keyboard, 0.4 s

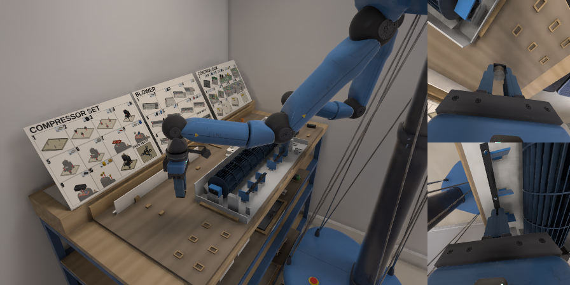R 312 581 1059, 0 100 0, -83 0 56, 3. L -119 536 701, 0 100 0, -8 0 -100, 25. Base. Camera 666, -1 46 89, 100 2 0

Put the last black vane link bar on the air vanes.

R> f4 s1 x3 L> x25
